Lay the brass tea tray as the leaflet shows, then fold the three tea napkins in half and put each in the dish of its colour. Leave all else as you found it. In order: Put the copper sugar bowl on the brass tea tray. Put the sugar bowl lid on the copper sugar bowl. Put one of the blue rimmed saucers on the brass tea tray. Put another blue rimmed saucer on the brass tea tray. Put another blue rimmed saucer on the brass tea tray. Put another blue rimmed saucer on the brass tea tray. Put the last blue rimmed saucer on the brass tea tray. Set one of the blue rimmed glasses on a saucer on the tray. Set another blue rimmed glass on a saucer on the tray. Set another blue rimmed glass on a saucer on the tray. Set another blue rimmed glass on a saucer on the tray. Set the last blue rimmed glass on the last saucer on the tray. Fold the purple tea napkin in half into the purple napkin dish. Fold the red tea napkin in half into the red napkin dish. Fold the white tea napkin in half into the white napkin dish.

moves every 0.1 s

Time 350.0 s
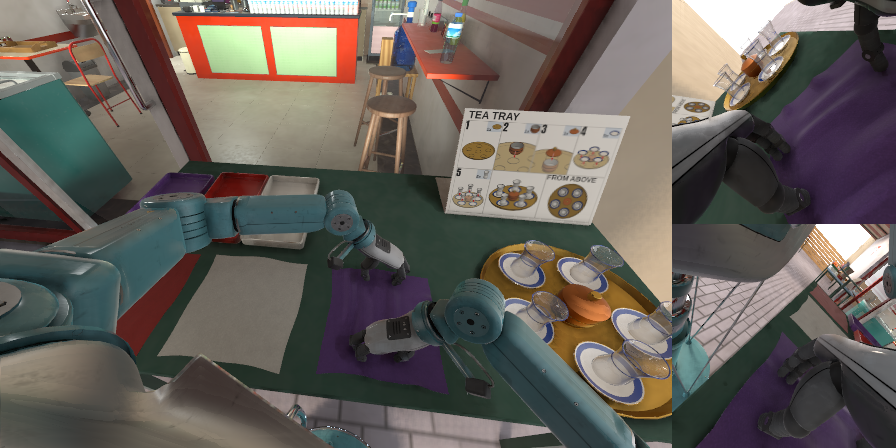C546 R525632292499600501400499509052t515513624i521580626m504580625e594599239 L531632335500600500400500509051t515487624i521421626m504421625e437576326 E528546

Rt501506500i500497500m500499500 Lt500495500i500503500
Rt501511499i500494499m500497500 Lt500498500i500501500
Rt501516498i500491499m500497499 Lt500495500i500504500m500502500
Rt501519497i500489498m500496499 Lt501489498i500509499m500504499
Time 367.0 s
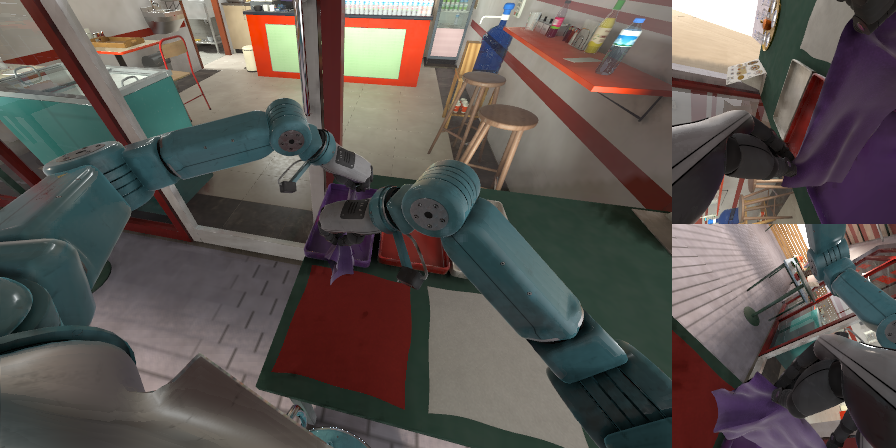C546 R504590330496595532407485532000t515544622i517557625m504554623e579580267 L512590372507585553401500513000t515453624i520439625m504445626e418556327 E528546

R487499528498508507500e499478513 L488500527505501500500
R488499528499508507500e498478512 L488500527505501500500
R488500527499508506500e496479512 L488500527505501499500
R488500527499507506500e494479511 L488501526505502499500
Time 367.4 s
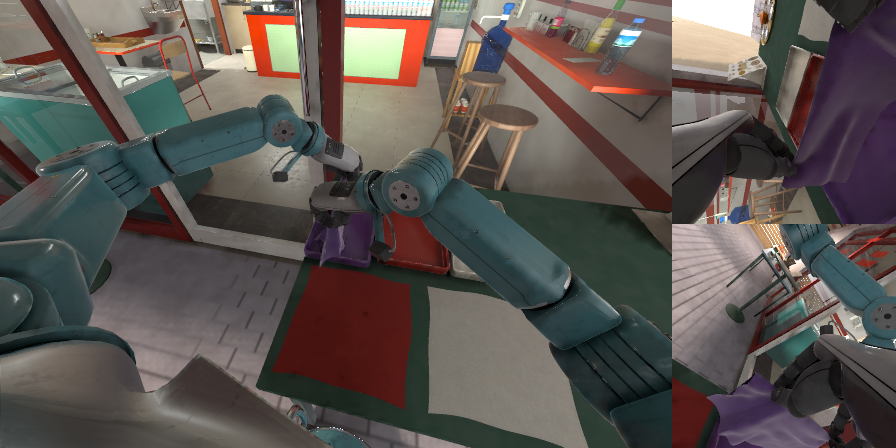C546 R499590341491595530412478543000t515544622i518557625m504554623e577571272 L507590383508581558401500515000t515453624i520439625m504445626e417556327 E528546

R487501528499507507500e491479511 L488502526504502499500
R487501528500507507500e489479510 L488502527504501499500
R488503527500507506500e486481510 L488503528505501499500
R489504527500507506500e484482509 L488504527505501499500
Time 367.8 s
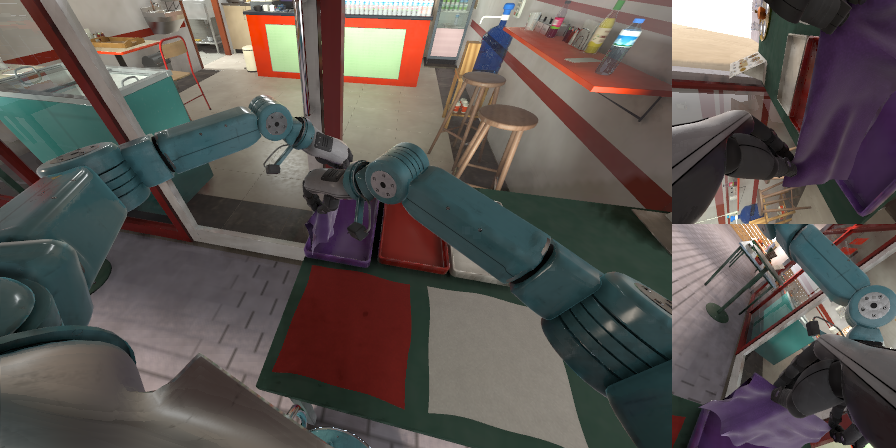C546 R493591353485594529419471552000t516544622i518557625m504554623e572563277 L501591395511577563401500517000t515453624i520439625m504445626e417556327 E528546

R489504526500506506500e481485508 L489504526505501499500
R489503524500505506500e480488506 L490504524505501499500
R490503521500505505500e480491505 L490504521504501500500
R492503518500505504500m501494497e480492504 L491503519503501500500
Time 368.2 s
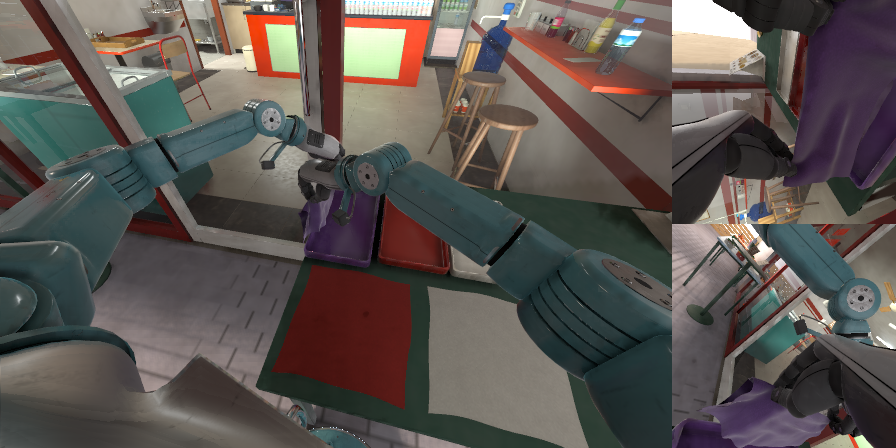C546 R489592362481593530426466558000t516544622i518557625m504554623e564557279 L497592404512573567402500518000t515453624i520439625m504445626e418557327 E528546

R493503516500504503500e481494502 L492503516503501500500
R495502514501503503500e482496501 L494503514503501499500
R496503511501502503500e485498501 L495503511
R497502508500502502500e489499500 L496502509
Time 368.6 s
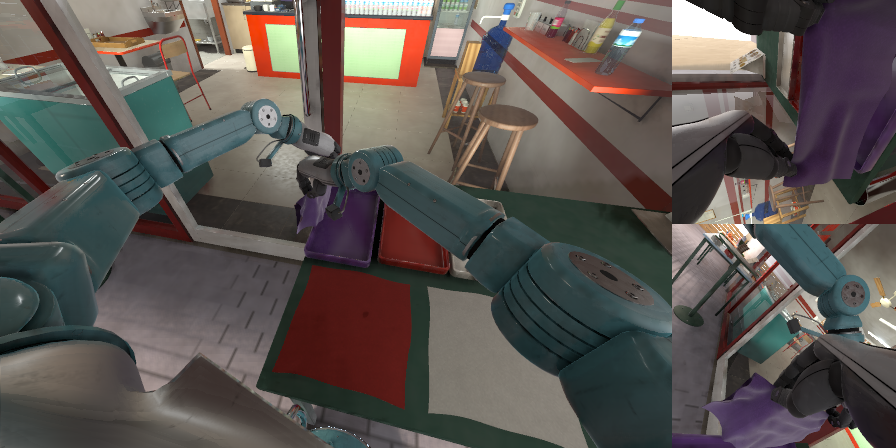C546 R487594368478592531430463560000t516544622i518557625m505554623e556555280 L495594409514571569402500519000t515453624i520439625m504445626e420559328 E528546

Re494500500 L498502505501500500500
R499500501
hold
hold
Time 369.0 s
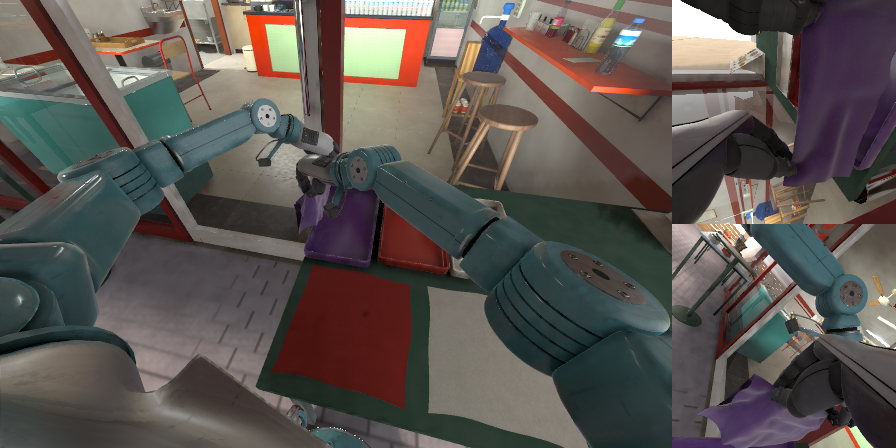C546 R486593368478592531430463561000t516544622i518557625m505555623e555555280 L494594410514571569402500520000t515453624i520439625m504445626e421559328 E528546

hold
hold
hold
hold
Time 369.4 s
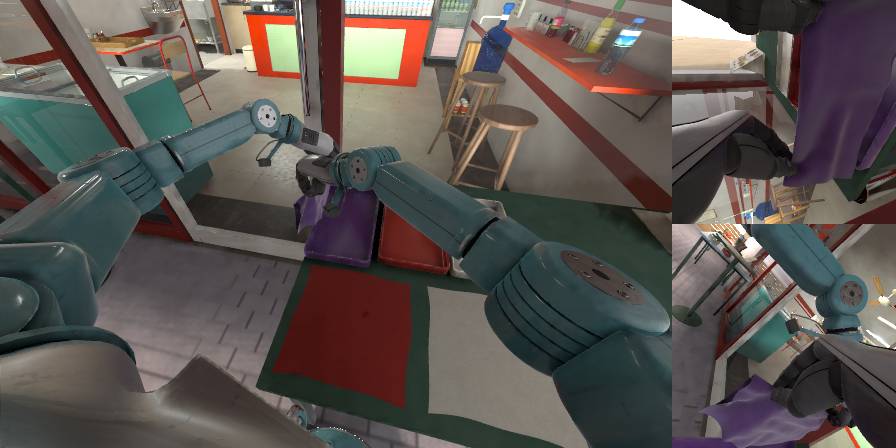C546 R486593368478592531430463561000t516544622i518557625m505555623e555555280 L494594410514571569402500520000t515453624i520439625m504445626e421559328 E528546

hold
hold
hold
hold
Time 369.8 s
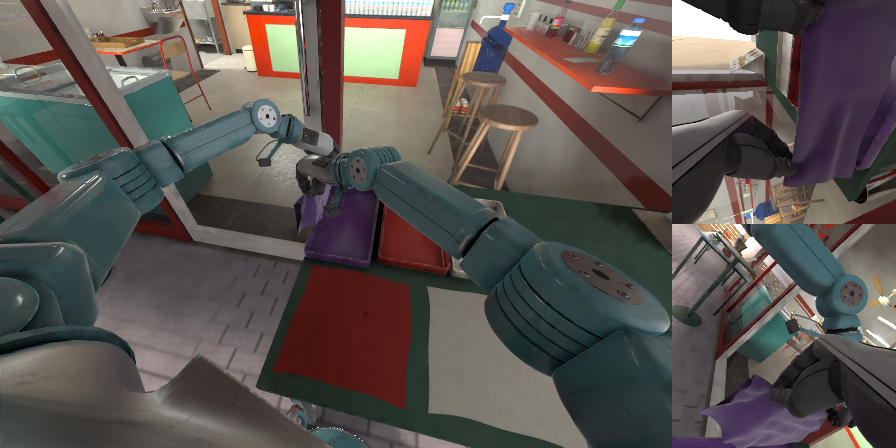C546 R486593368478592531430463561000t516544622i518557625m505555623e555555280 L494594410514571569402500520000t515453624i520439625m504445626e421559328 E528546

hold
hold
hold
hold
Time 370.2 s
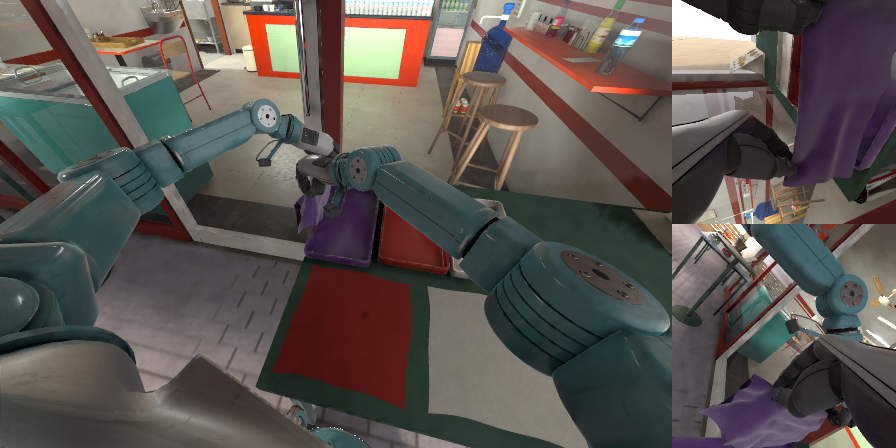C546 R486594368478592531430463561000t516544622i518557625m505555623e555555280 L494594410514571569402500520000t515453624i520439625m504445626e421559328 E528546

hold
hold
hold
hold
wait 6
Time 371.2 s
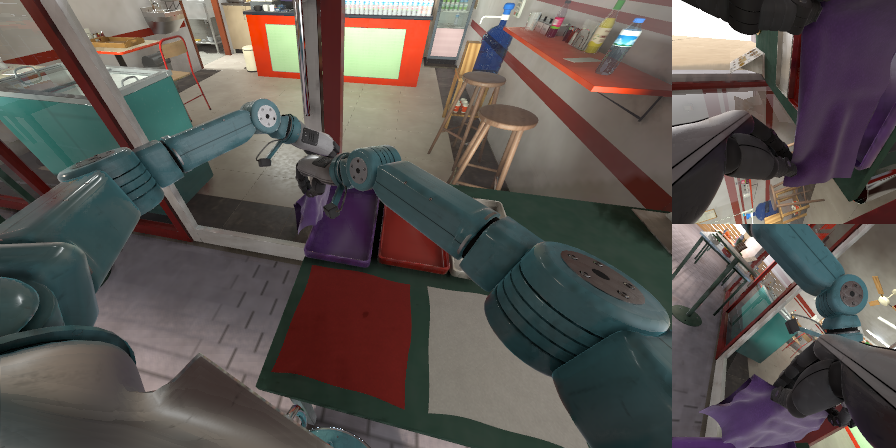C546 R486594368478592531430463561000t516544622i518557625m505555623e555555280 L494594410514571569402500519000t515453624i520439625m504445626e421559328 E528546

hold
hold
hold
hold
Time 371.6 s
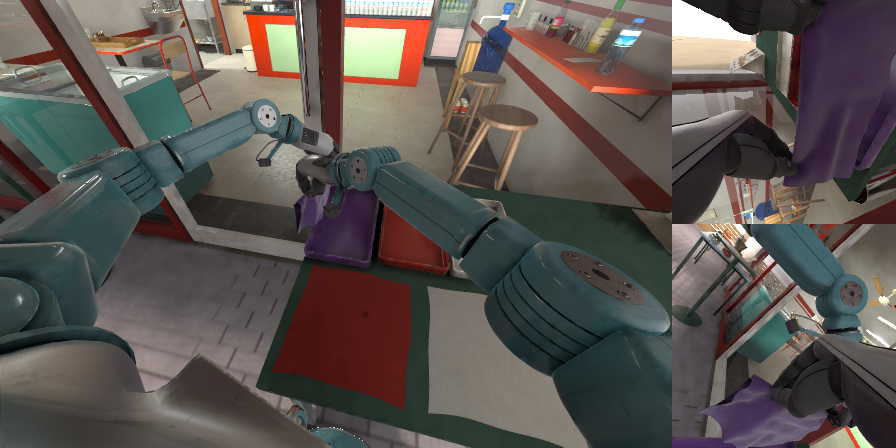C546 R486594368478592531430463561000t516544622i518557625m505555623e555555280 L494594410514571569402500519000t515453624i520439625m504445626e421559328 E528546

hold
hold
hold
hold
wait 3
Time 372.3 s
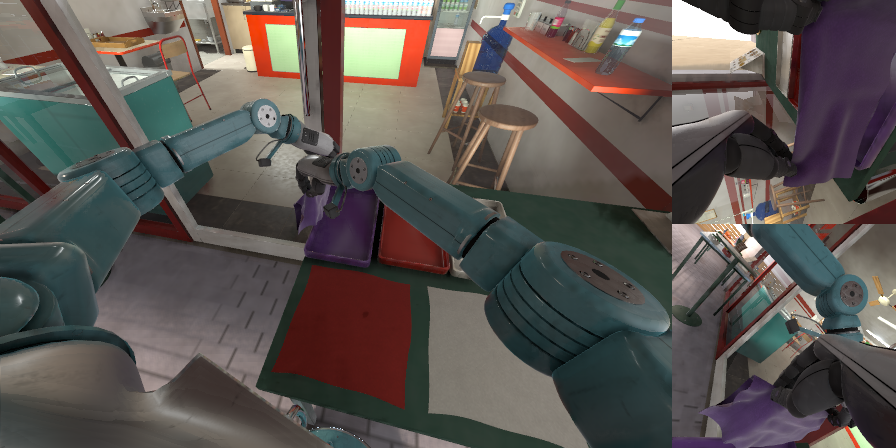C546 R486594368478592531430463561000t516544622i518557625m505555623e555555280 L494594410514571569402500519000t515453624i520439625m504445626e421559328 E528546

hold
hold
hold
hold
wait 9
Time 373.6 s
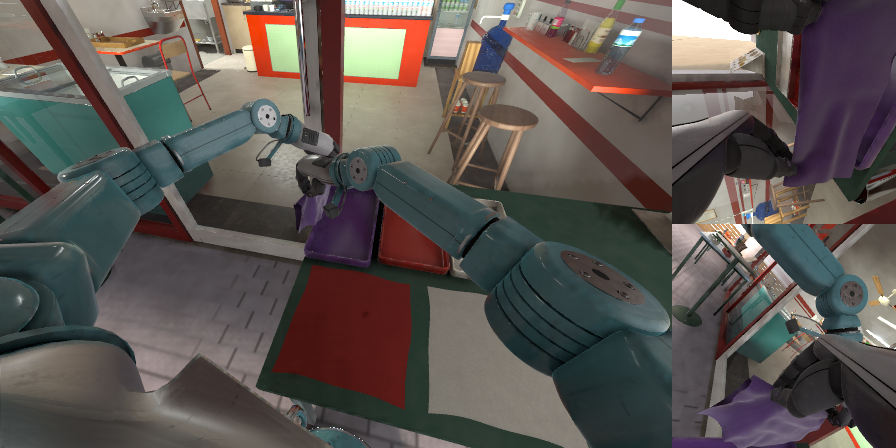C546 R486594368478592531430463561000t516545622i518557625m505555623e555555280 L494594410514571569402500519000t515453624i520439625m504445626e421559328 E528546

hold
hold
R502503499 L503503500
R506505498 L507506499
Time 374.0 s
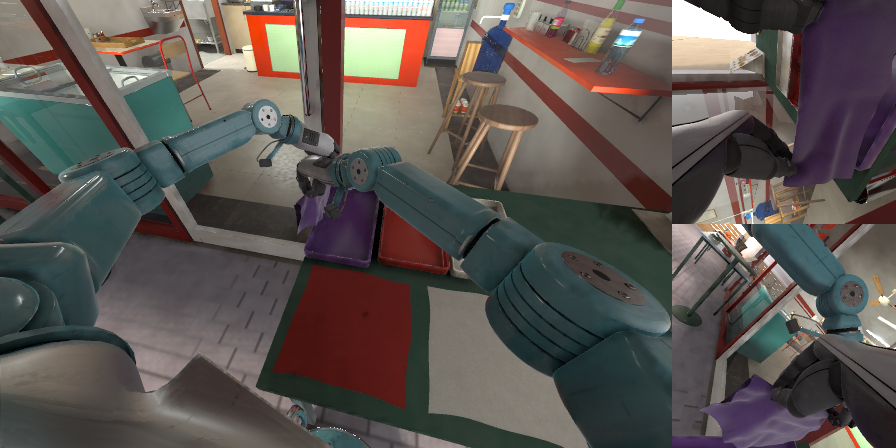C546 R487594368478592531430463561000t516545622i518557625m505555623e555555280 L495594410514571569402500520000t515453624i520439625m504445626e421559328 E528546

R509508498501500500500e512500500 L510509498
R511509498501499499500e513500500 L511510498
R511511497e513503499 L511511498
R512513497500499499500e512507498 L512513498
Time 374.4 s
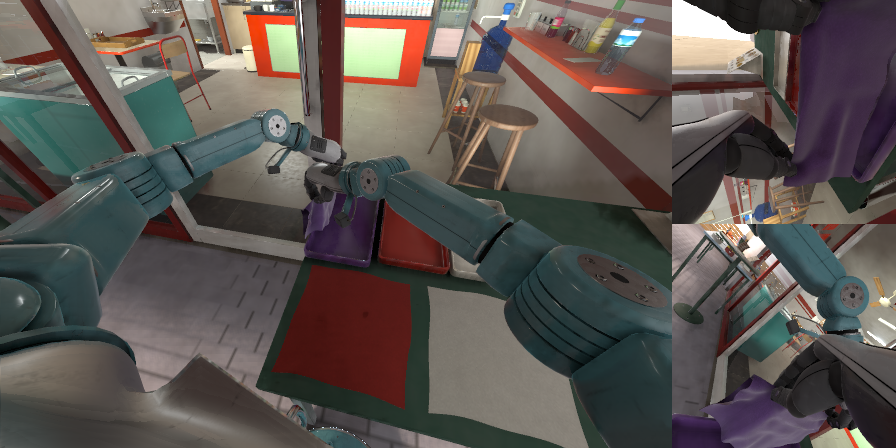C546 R491598367478592532429463560000t516545622i518557625m505555623e560556280 L499598409514571569402500519000t515453624i520439625m504445626e423561328 E528546

R512514497501499498500 L513513498
R512514497502499498500 L512514498
R511514497502498497500 L511515497
R511515497502497497500 L510516498
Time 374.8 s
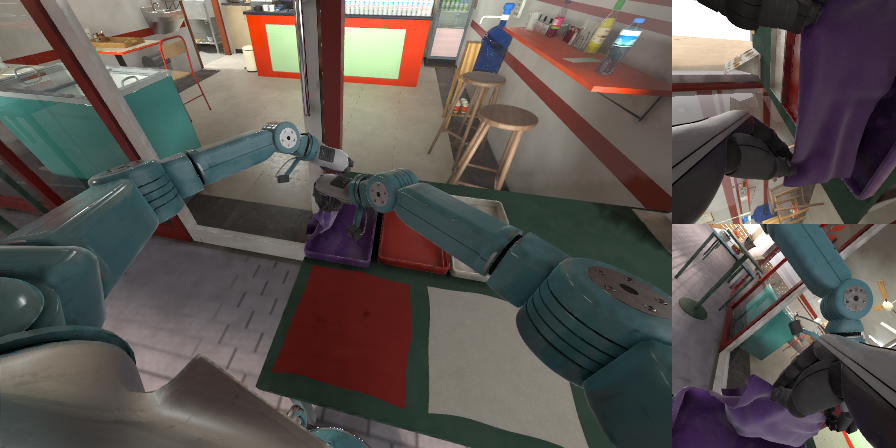C546 R496604366481592534426464557000t516545622i518557625m505555623e564560279 L504604408514571569402500519000t515453624i520439625m504445626e426564329 E528546

R510515497503496496500 L511515498
R510515497503496496500 L511515498
R510514497503497496500 L510514498
R510513497503497496500 L510514498
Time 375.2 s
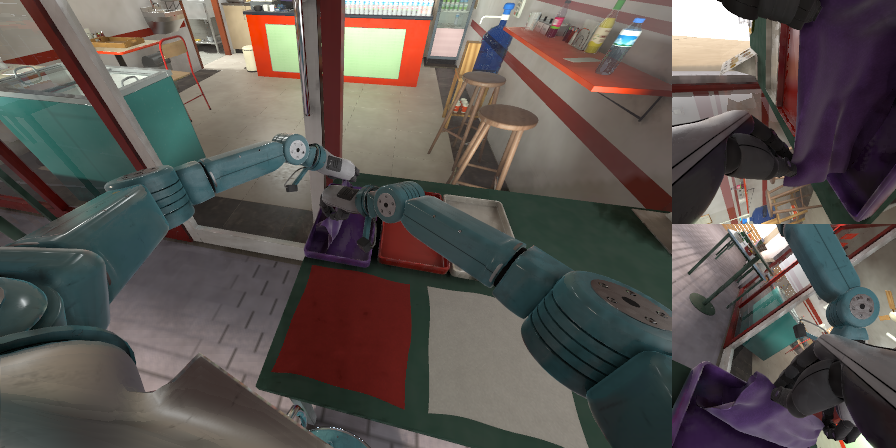C546 R501610365484592537422466552000t516545622i518557625m505555623e567563278 L509611407514571569402500520000t515453624i520439625m504445626e430567329 E528546

R510514497504497496500 L510513498
R509513497504496496500 L510513498
R509512497504496496500 L510512499
R509512498504496496500 L509512499
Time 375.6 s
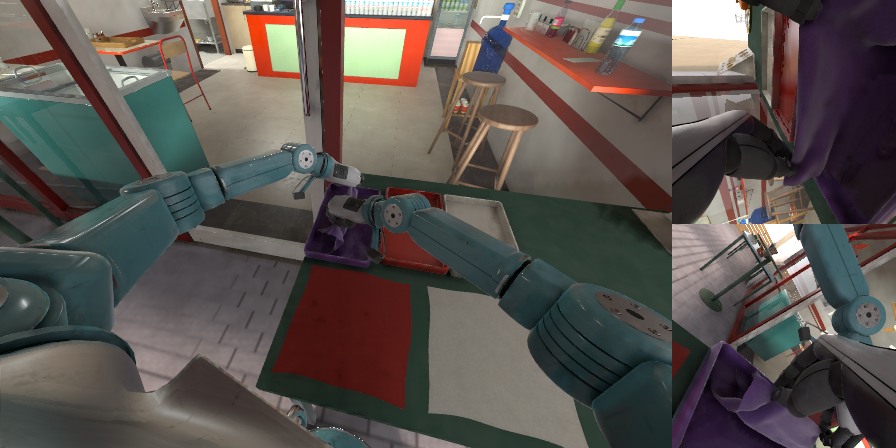C546 R505616364487590542417467545000t516545622i518557625m505555623e570567276 L513616406514571569402500520000t515453624i520439625m504445626e434569329 E528546

R509511498504496496500 L510511498
R509511497504496496500 L509511498
R509510497504496497500 L509510498
R509510498504496497500 L509509499
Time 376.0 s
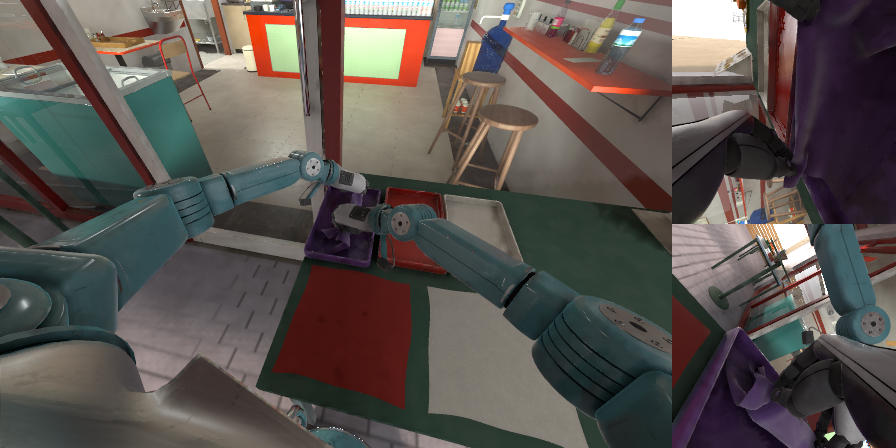C546 R509620364489588546413469538000t516545622i518557625m505555623e572570274 L517620406514571569402500519000t515453624i520439625m504445626e437571329 E528546

R509509498504496497500 L510509499
R509509498505497497500 L509510499
R509509497505496497500 L509509498
R508509497505496496500 L508509498
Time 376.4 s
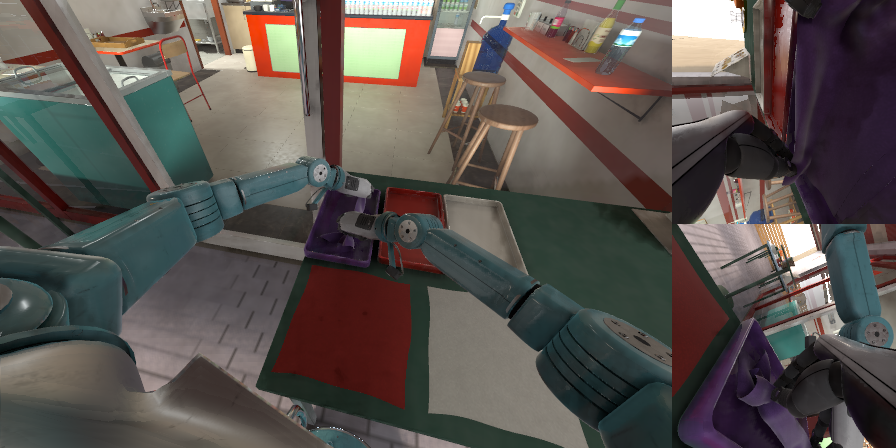C546 R512624363490585552410470531000t516545622i518557625m505555623e574574272 L520624405514571569402500519000t515453624i520439625m504445626e441573329 E528546

R509509498504496496500 L509508498
R508509497504496497500 L509508498e509500501
R508508497505496498500 L508508499
R508507497505496498500 L508507499
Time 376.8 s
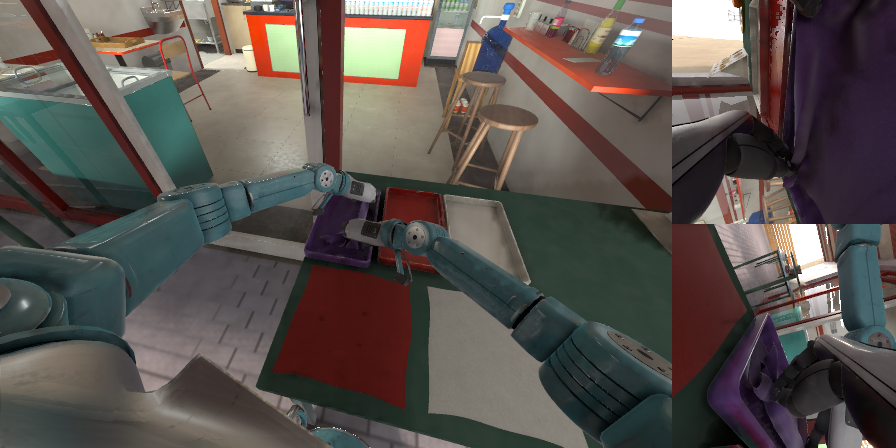C546 R516627362490582557407472524000t516545622i518557625m505555623e576577270 L524627404514571569402500519000t515453624i520439625m504445626e445574329 E528546

R508507498504497498500e505503497 L507506499
R507505498503497498500e506500498 L506505499
R505504499503498498500e505500499 L505504499
R503503499502498499500e503501499 L504503499
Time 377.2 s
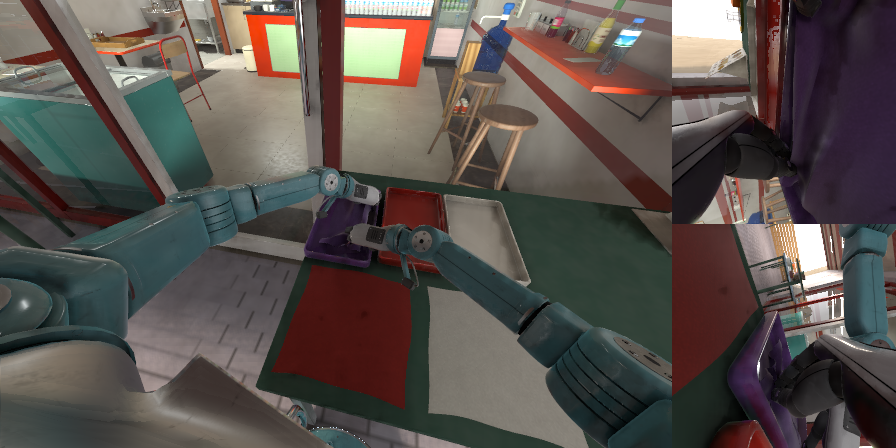C546 R518629362490579560405474519000t516545622i518557625m505555623e578578269 L526629404514571569402500519000t515453624i520439625m504445626e447575328 E528546

R502501499e502500499
hold
hold
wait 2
R500500500t503523488i502481491 Lt504470484m501511494
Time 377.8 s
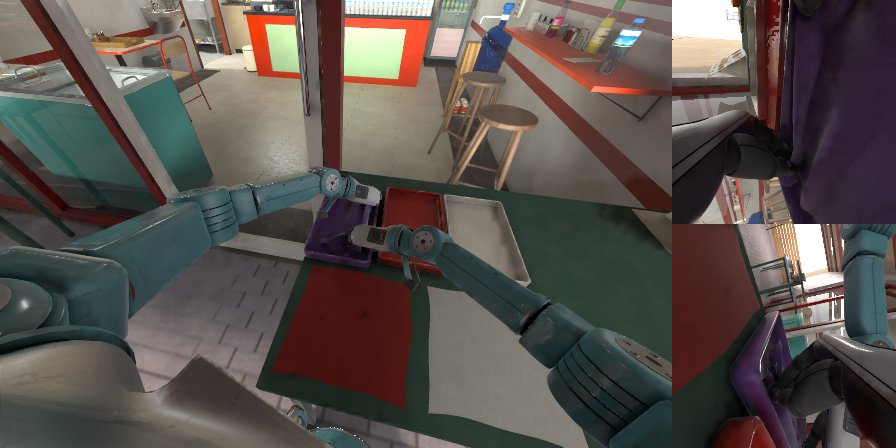C546 R519629362490579560405474519000t516545622i518557625m505555623e578578269 L527629404514571569402500519000t515453624i520439625m504445626e448575328 E528546

Rt502512494i502488495m500498499 Lt502483492i500514496m500506496
Rt500498500i501498499m500502501 Lt500502498i500507499m500500498
Rt498490502i498504501m499504501 Lt500511500i501502501m500497500
Rt499489503i499504501 Lt499511499m500497500
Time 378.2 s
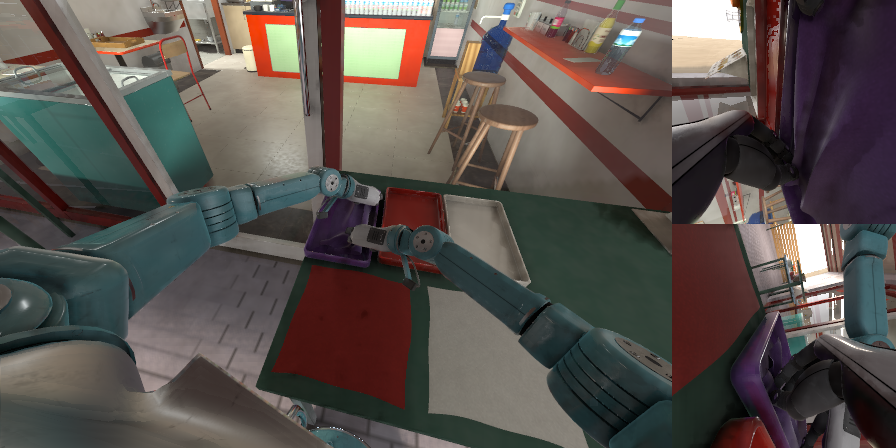C546 R518629361490579560405474518003t516540623i521557625m504558625e578578269 L527629404514571569402500519001t516459624i521442625m504444625e448575328 E528546

Rt499490502m500503501 Lt499510500m500497501
Rt500496501 Lt500504500
hold
Rt500494501i500503500m500503500 Lt500502501i500497500m500497500
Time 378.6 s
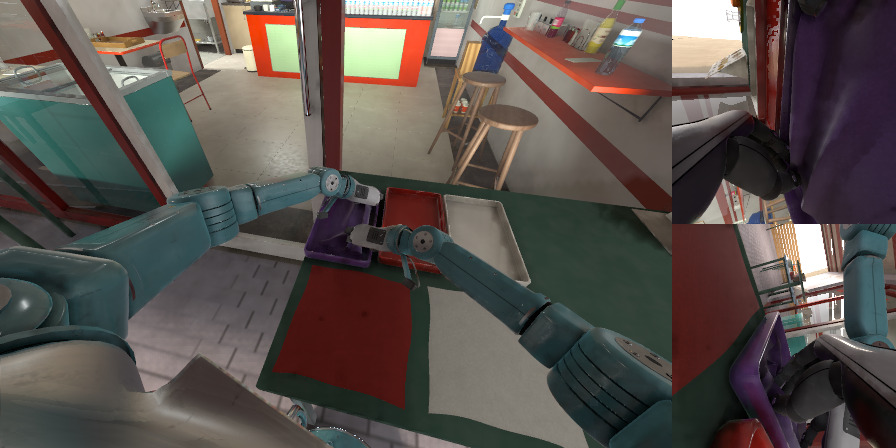C546 R518629362490579560405474519009t515536624i521560625m504560625e578578269 L527629404514571569402500519010t515466624i521441626m504441626e448575328 E528546

R501499500t500492501 L500499500
R501498500t499491501i500503500m500504500 L501498500t500503500i500496500m500496500
R502496500t500491500i500502500 L501495500
R503493500t500491500i500502500 L501493500
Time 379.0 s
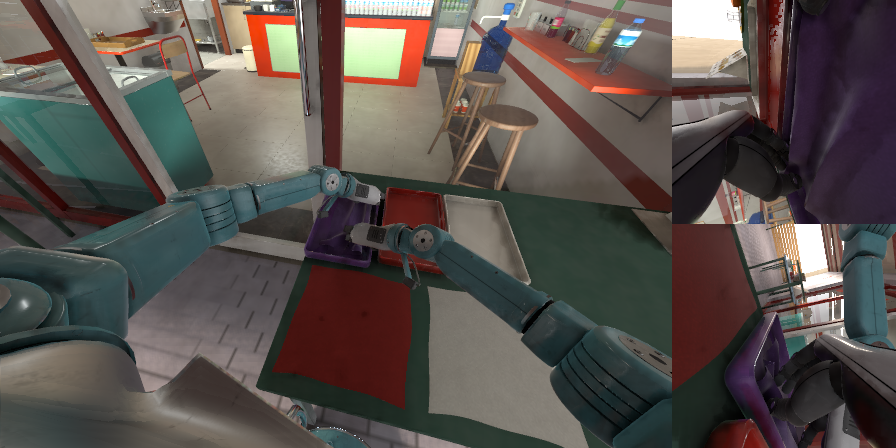C546 R519628362490579560405474519018t515530624i521563625m504564625e579577269 L527628404514571569402500520016t515469624i521437626m504437626e448575329 E528546

R502491500 L500490500t500501500
R500488499 L500487500t500502500i500499500m500499500
R499483498 L499483498
R498478496499500500500t500501500i500502500m500502500 L499480496499500501500t500503500i500497500m500497500
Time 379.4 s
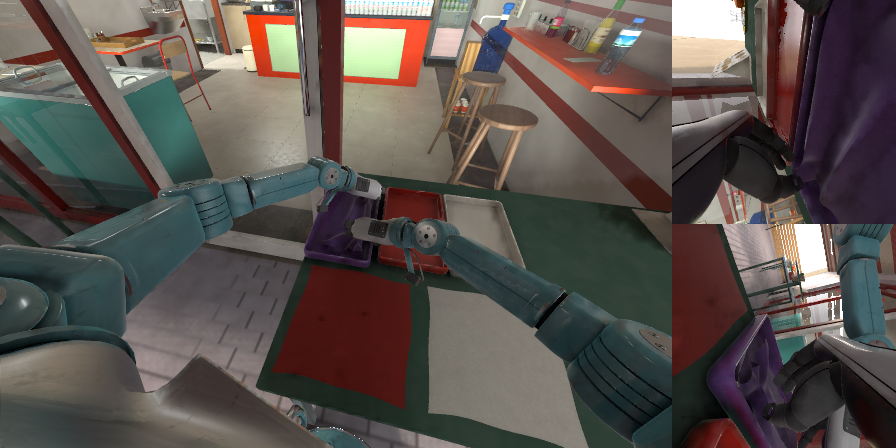C546 R519622361490579560405474519025t515524624i521564625m504564625e582574270 L527622403514571569402500519019t515470624i521436626m504436626e445572330 E528546

R497474492495499499500t500503500 L498475491495500501500
R496472487492498498500t500501500i500503500m500504500 L498470487492500501500t500503500i500496500m500497500
R496471482489497498500e513467506 L496470483489500502500m500498500
R495473479488497498500t500498500i500504500m500504500 L495472479488500503500t500503500i500497500m500497500
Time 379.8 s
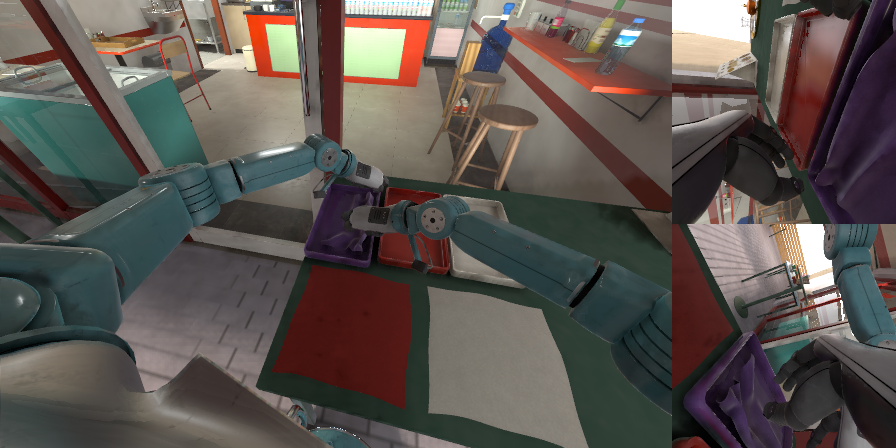C546 R517611355491586550404479519027t515526624i521567625m504568625e587563272 L525611397512579560402500519026t515473624i521432626m504433626e441566331 E528546

R495477478487498498500t500498500 L495477478488500503500t501503500i500497500m500497500
R495484480488498498500t500497500i500503500m500503500 L495484480489500502500t501503500m500497500
R496489484490498498500t500498500 L497490484491500502500t500503500
R497494489493498499500m500501500 L498494489494500502500t500502500
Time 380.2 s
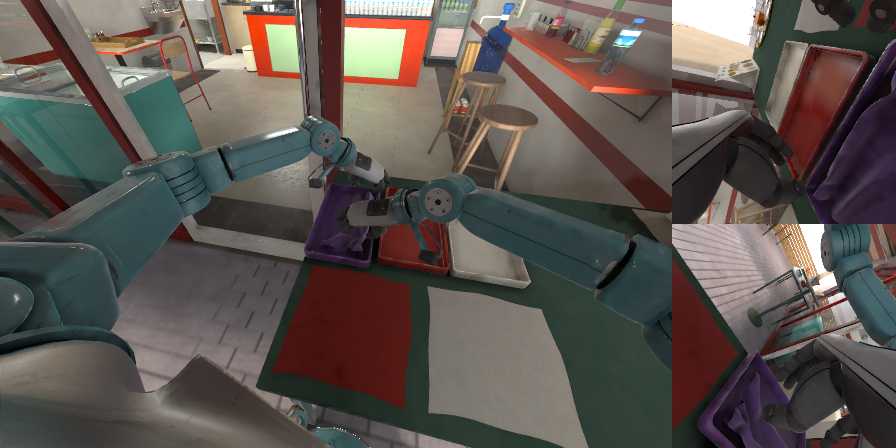C546 R516605347493593536403485519032t515523624i521570625m504571625e589555273 L524605389509587549402499519032t515477624i521430626m504430626e437562332 E528546

R498497495
R499499499499500500500 L500500498498500500500
R500500500
L500500500
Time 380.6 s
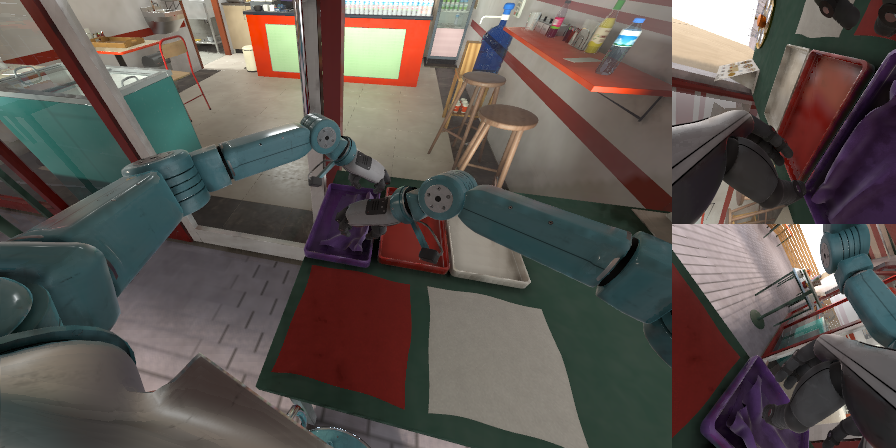C546 R515604346493593535403485519033t515523624i521571625m504571625e589554273 L523604388509588547402500519032t515477624i521430626m504430626e437562332 E528546

hold
hold
R499500494498500500500t500499500i500501500m500501500 L495500498499500500500t500501500i500498500m500499500
R497500487497500499500t500498500i500502500m500502500 L490500495498500501500t500502500m500498500
R496500480496499499500 L485500491496500501500i500497500m500497500
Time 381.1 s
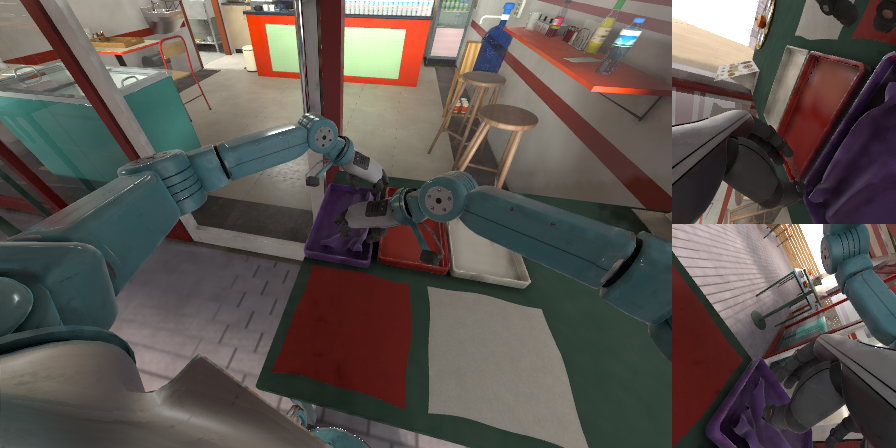C546 R515604343493594533403486520034t515522624i521571625m504572625e590553273 L522604387509589546402500519034t515478624i521428626m504429626e435561332 E528546

R496500476495499499500t500497500i500502500m500502500 L482500489495500502500t500502500
R495500472494499499500i500502500m500502500e509489497 L479501488494500502500t500503500i500497500m500497500
R493501468494499498500t500497500i500502500m500502500 L476502487493500502500t500502500i500499500e481494496
R492502464493500498500t500497500i500503500m500503500 L473503486492500503500t500504500i500496500m500496500
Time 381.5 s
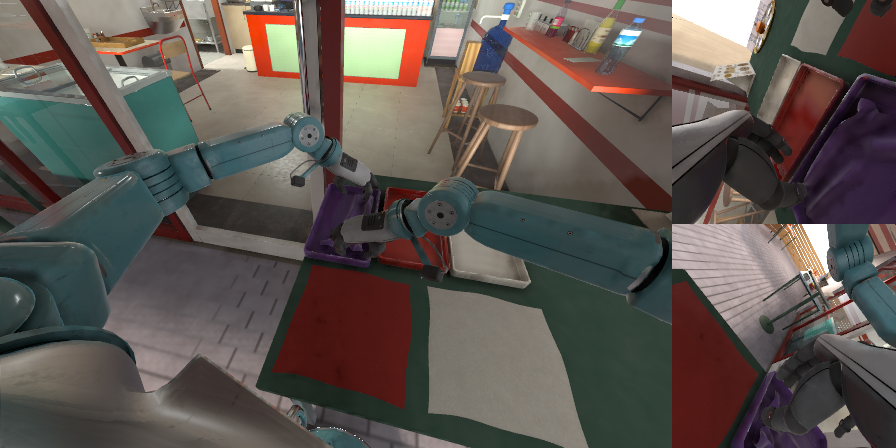C546 R513605331495597526402489519039t515520624i521574626m504574625e594549272 L513605381506592538402499519040t515480624i522426626m504425626e428560330 E528546

R492503461492500498500m500502500 L472503485491500503500t500502500i500498500m500499500
R492504460492499499500t501497500i500503500m500503500 L472506485490500503500t500505500i500495500m500496500
R492505461493499499500 L473506486490500503500t500502500i500499499m500499499
R492506461493499498500t500497500i500503500m500503500 L474507487490500503500t500506500i500495499m500495499
